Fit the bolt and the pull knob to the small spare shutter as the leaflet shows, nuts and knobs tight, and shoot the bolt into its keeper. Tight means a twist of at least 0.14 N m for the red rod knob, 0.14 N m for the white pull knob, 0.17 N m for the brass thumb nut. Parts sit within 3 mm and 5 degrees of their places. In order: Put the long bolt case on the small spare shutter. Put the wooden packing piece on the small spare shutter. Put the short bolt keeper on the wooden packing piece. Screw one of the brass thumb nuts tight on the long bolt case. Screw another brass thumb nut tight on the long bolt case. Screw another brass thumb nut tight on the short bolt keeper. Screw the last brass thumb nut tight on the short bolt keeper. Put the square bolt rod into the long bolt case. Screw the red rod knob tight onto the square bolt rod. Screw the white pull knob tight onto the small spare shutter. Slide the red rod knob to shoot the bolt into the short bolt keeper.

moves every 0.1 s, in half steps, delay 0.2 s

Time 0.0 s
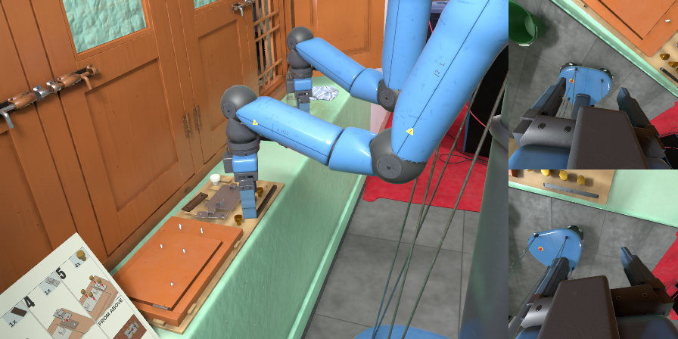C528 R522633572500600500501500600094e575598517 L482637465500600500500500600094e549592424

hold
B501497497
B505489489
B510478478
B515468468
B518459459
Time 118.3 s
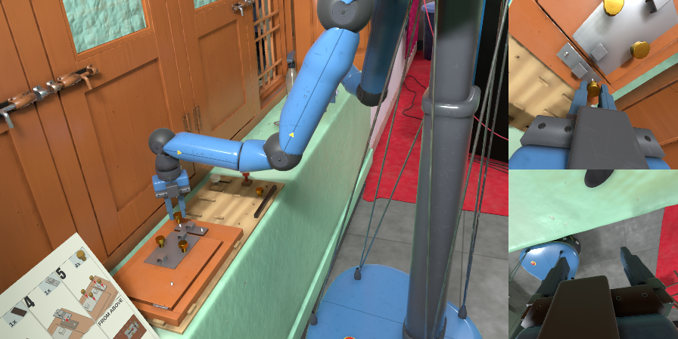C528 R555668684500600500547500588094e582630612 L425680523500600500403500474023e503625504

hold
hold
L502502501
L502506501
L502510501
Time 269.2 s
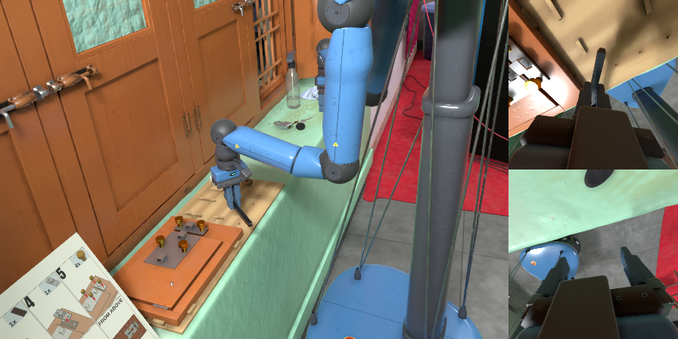C528 R555668684500600500547500588094e582630612 L462680528500600501583499556011e535633497

L428490410497412501500
L427490407497412501500
L429490408499412502500
L429492408499412502500
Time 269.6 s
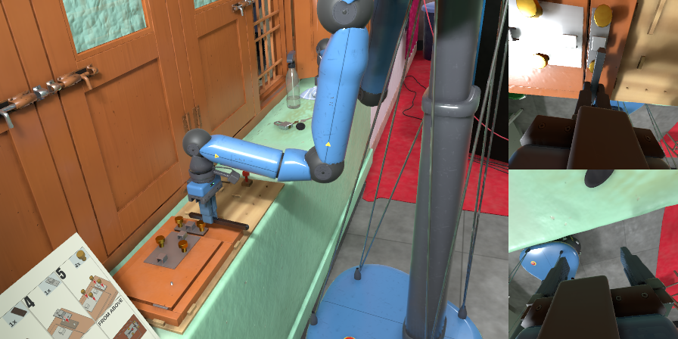C528 R555668684500600500547500588094e582630612 L446677507500600501531499595011e524632497

L429492408498414499500
L429492408498418499500
L429494408500420500500
L427498409500424500500
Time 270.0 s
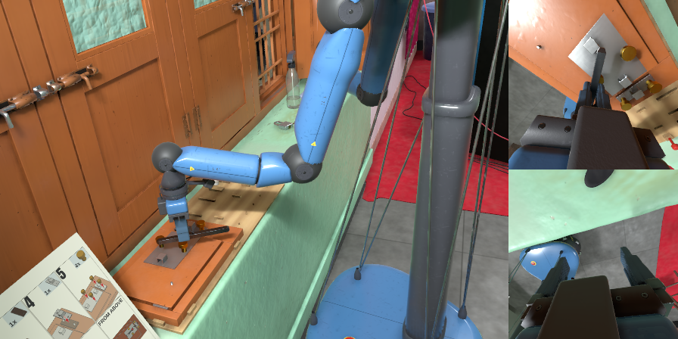C528 R555668684500600500547500588094e582630612 L431676487500600500466500594011e510628493

L423502407497430501500
L425506406497436501500
L433512409499442502500
L442522422499454502500
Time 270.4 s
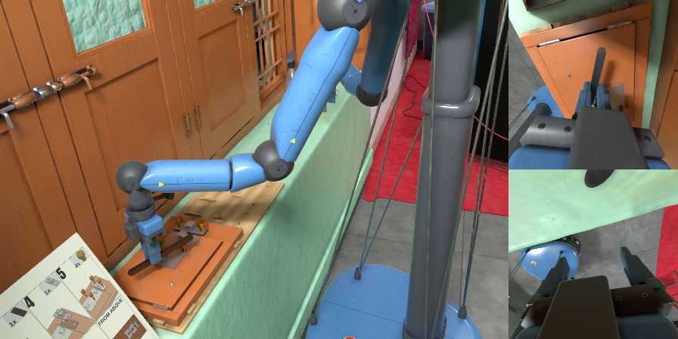C528 R555668684500600500547500588094e582630612 L415677467500600500423500563011e492620485

L457532439500466500500
L475536467500480500500
L491532490
L499518502
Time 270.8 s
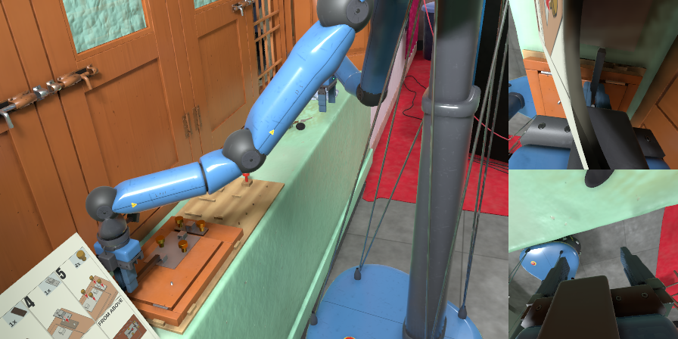C528 R555668684500600500547500588094e582630612 L405684453501600500408501540011e480608477

L501504503499500502500
hold
hold
L502500505
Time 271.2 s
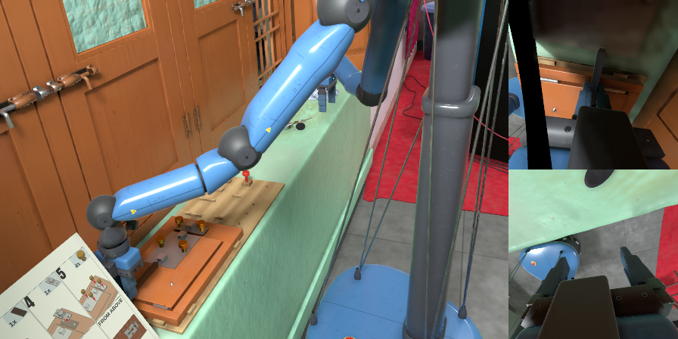C528 R555668684500600500547500588094e582630612 L405687453500600500408500539011e479608477

L505504509501500498500
L507502514
L508498517
L512500523
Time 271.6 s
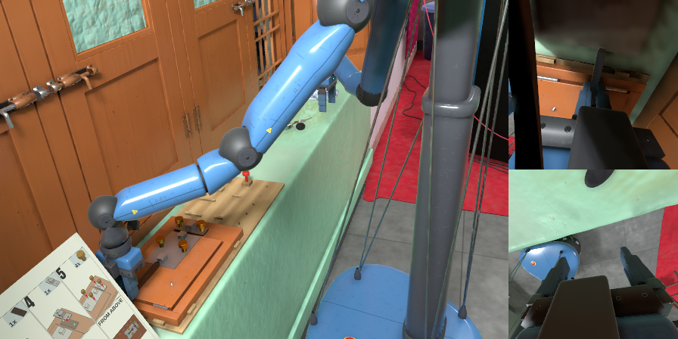C528 R555668684500600500547500588094e582630612 L406688455500600500408500540011e480609477

L512500527
L515498535
L520498544
L522498549
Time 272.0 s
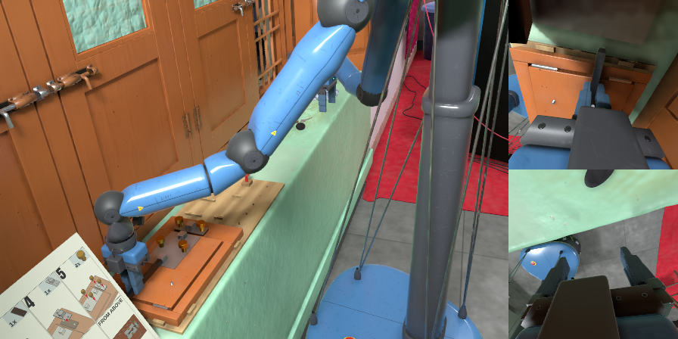C528 R555668684500600500547500588094e582630612 L409688461500600500408500540011e484614481

L521498551
L520498548
L519498546
L517498540
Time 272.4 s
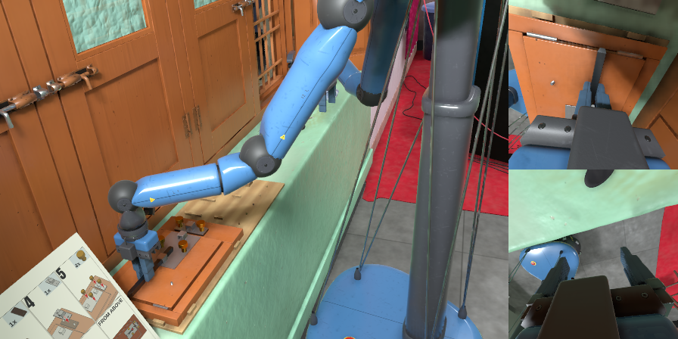C528 R555668684500600500547500588094e582630612 L413687472500600500408500540011e491619487

L513498534
L506498520
L501498507
hold
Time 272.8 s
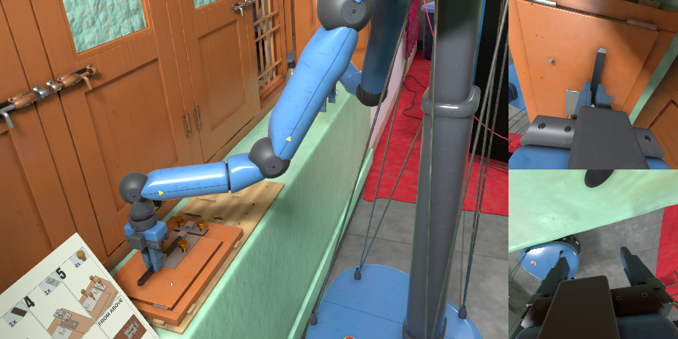C528 R555668684500600500547500588094e582630612 L416687479501600500408501540011e495622490

hold
L498500499500498500514
L498500499500498500508
hold
hold
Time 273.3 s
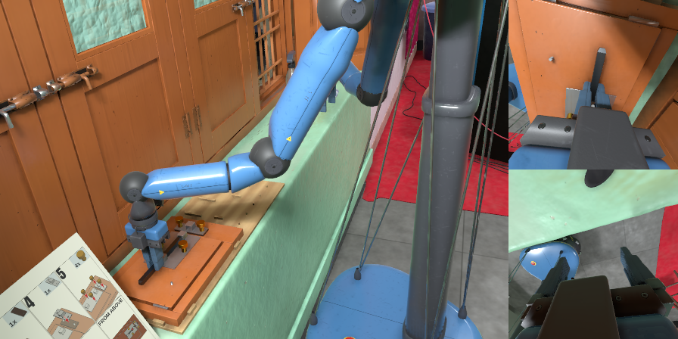C528 R555668684500600500547500588094e582630612 L416688479501600500408501539011e495622490

L500500500
hold
L498500490
L490500474
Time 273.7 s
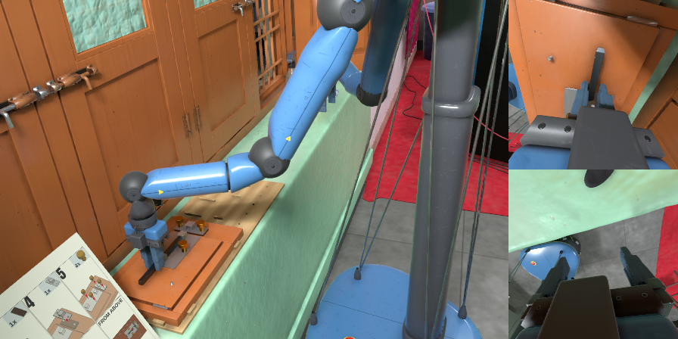C528 R555668684500600500547500588094e582630612 L416687479501600500408501539019e495621490

L484500462
L484500462
L491500472
L495498487
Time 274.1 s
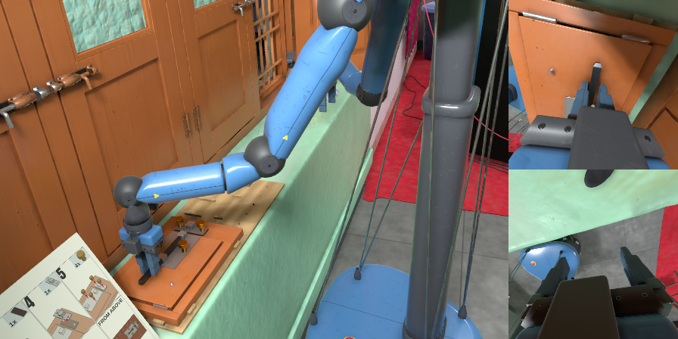C528 R555668684500600500547500588094e582630612 L413688472501600500408501539019e491619487

hold
hold
L502500501499500502480
hold
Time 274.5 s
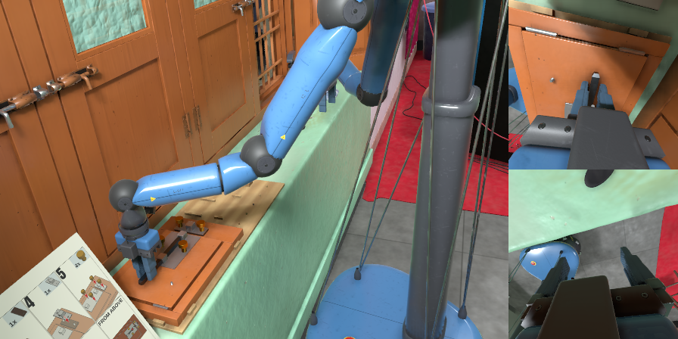C528 R555668684500600500547500588094e582630612 L413688471501600500408501539019e490618486

hold
hold
hold
hold
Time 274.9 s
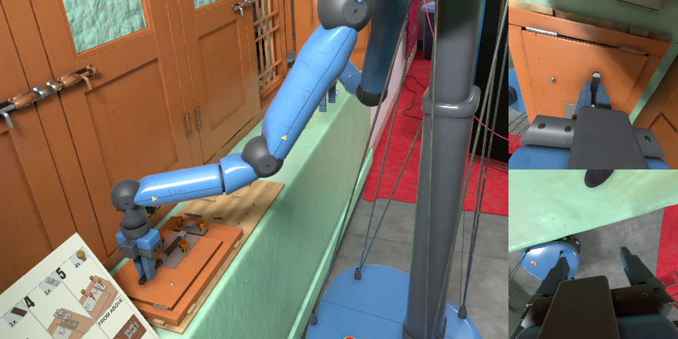C528 R555668684500600500547500588094e582630612 L413688471500600500408500539011e491619486

L502500505
L506500516
L509500524
L511498529
L511498529
L511498525
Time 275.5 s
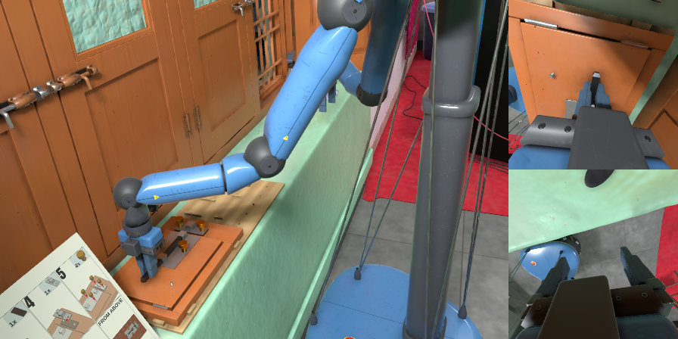C528 R555668684500600500547500588094e582630612 L414688474500600500408500539011e493621488

L507498518
L505498509
hold
hold
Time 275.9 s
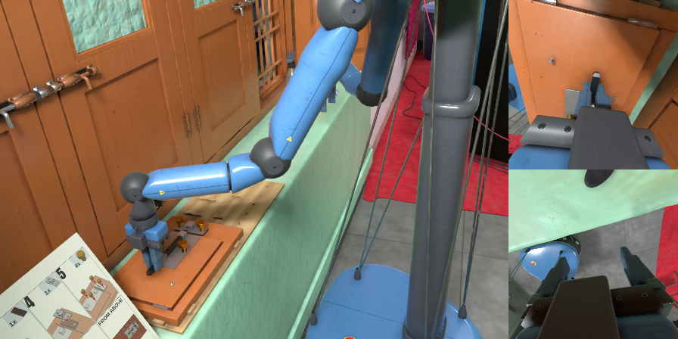C528 R555668684500600500547500588094e582630612 L417688479500600499408500539011e496622490

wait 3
L498496499
hold
hold
L500498500503500499514
L500498500503500499509
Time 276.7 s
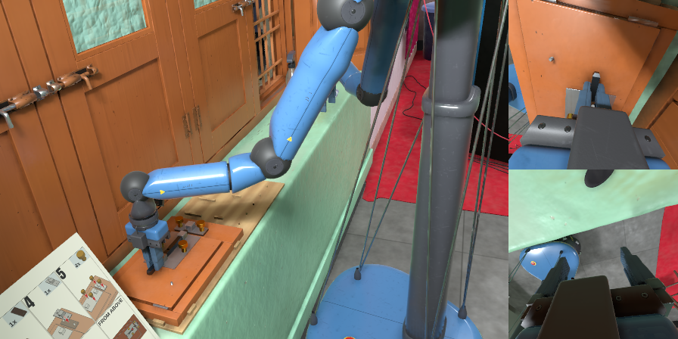C528 R555668684500600500547500588094e582630612 L416687479500600499408500539011e496622490

hold
hold
hold
hold
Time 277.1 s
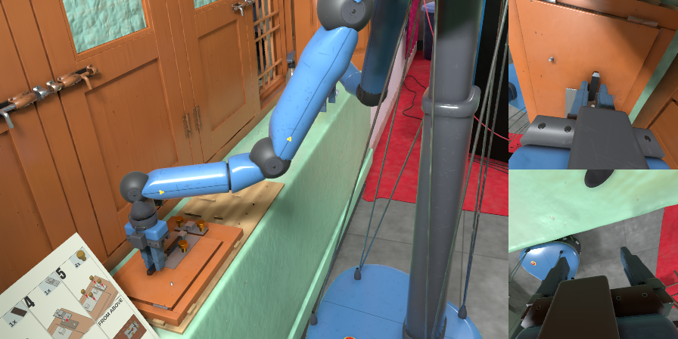C528 R555668684500600500547500588094e582630612 L416687479500600500408500539020e495622489

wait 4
L502500501
hold
hold
hold
L502484501
L502466505500500500517
L510462522
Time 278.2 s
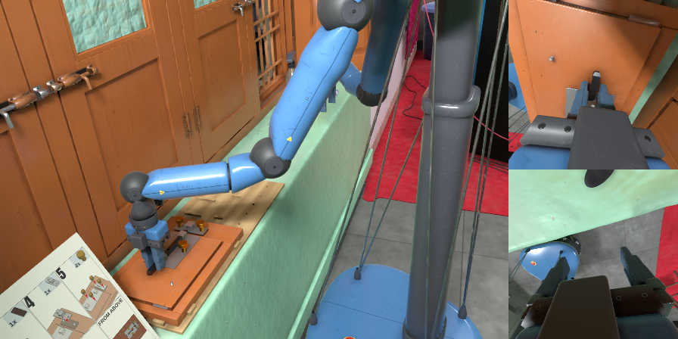C528 R555668684500600500547500588094e582630612 L417687479501600500408500539020e496622490

L521464542
L535472570
L547482591
L553490602
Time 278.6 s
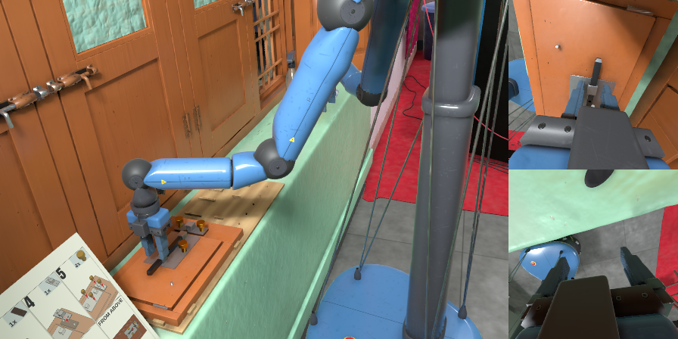C528 R555668684500600500547500588094e582630612 L420679486500600500408500539037e501625493

L553494604500500500500
L553496604
L552496601
L550498601
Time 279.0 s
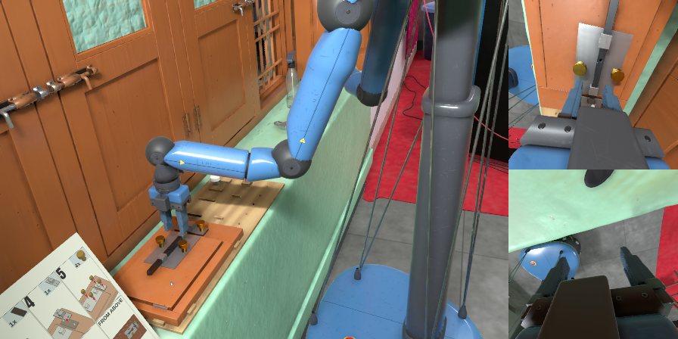C528 R555668684500600500547500588094e582630612 L431677508500600500408500539037e511629500

L549500602
L550502601
L551500599
L552500601
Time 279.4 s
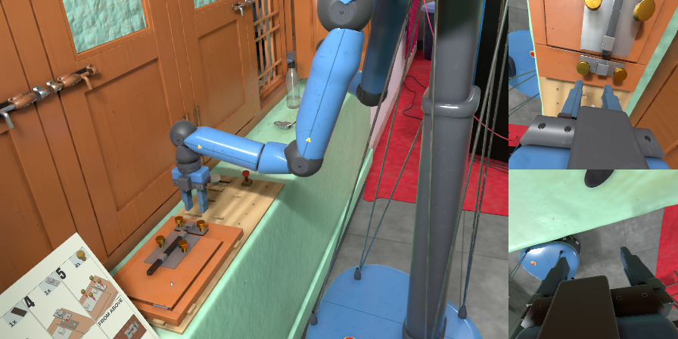C528 R555668684500600500547500588094e582630612 L442676531500600500408500539037e517630504

L550502605
L551504608
L552506606
L553508604
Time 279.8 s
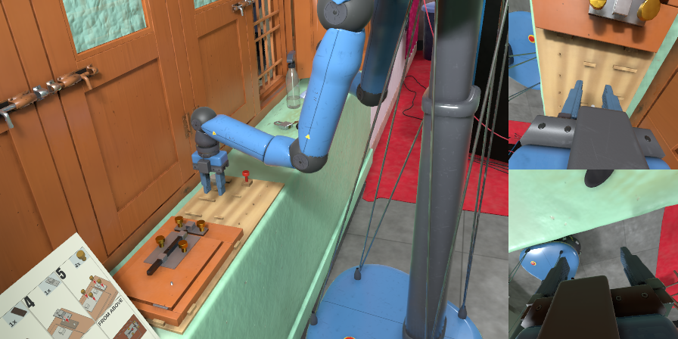C528 R555668684500600500547500588094e582630612 L453677553500600499408500539037e519630510

L553508602
L553510602
L550510596
L537512575
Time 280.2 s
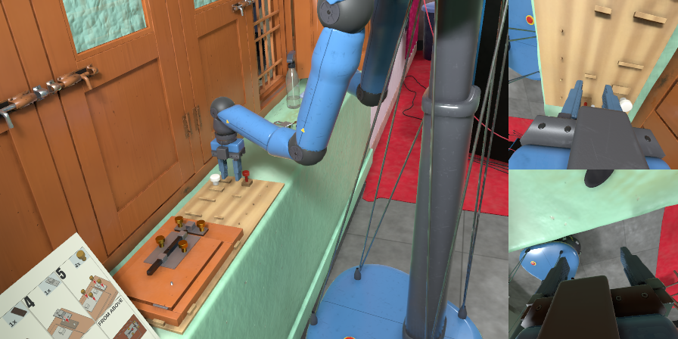C528 R555668684500600500547500588094e582630612 L465678576500600499408500539037e519628519

L524512550
L513506525
hold
hold
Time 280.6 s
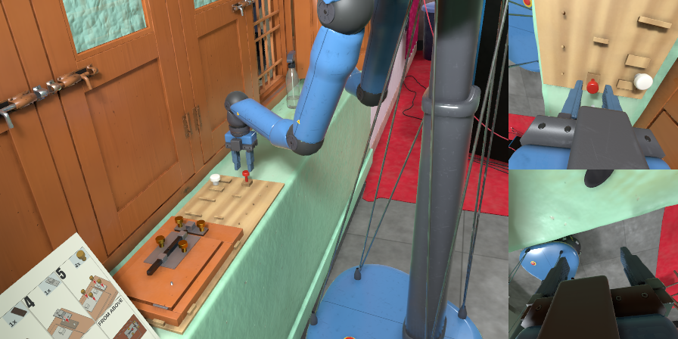C528 R555669684500600500547500588094e582630612 L473681590500600499408500539037e519626525

hold
hold
hold
L498512499
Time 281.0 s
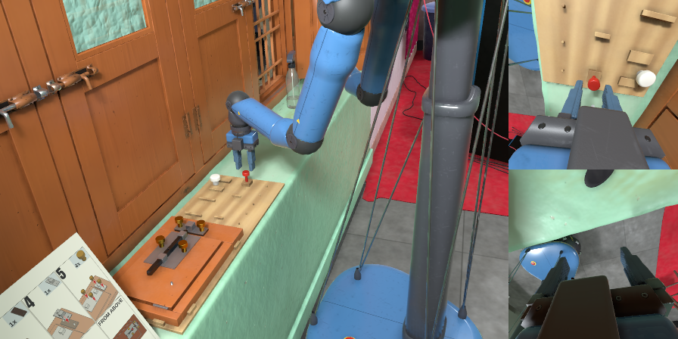C528 R555668684500600500547500588094e582630612 L473681591500600500408500539037e519626525

L497524501
L499526502
L499520502
L500514500
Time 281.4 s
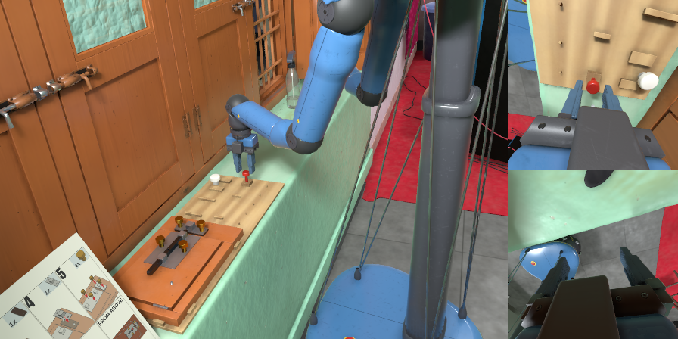C528 R555668684500600500547500588094e582630612 L473685591500600500408500539037e518626525

L500508500
hold
L503502499
L501502498500500500462
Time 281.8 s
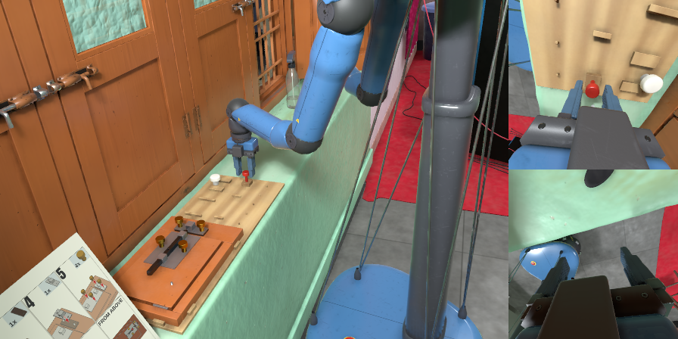C528 R555668684500600500547500588094e582630612 L473687591500600500408500539037e518626525

L500500500
hold
hold
hold
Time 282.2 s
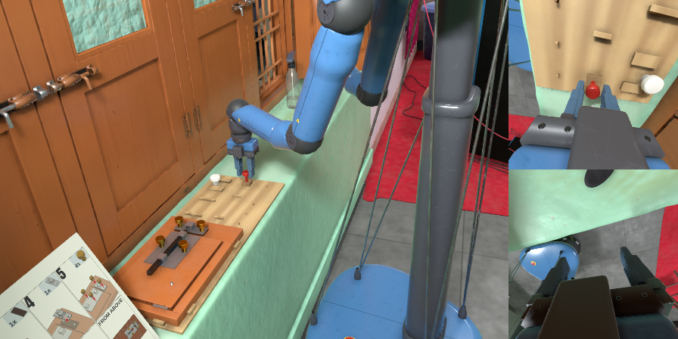C528 R555668684500600500547500588094e582630612 L473688591500600500408500539023e518626525

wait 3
L500486500
L498472495
L489468480500494500500
L479468458500484500500
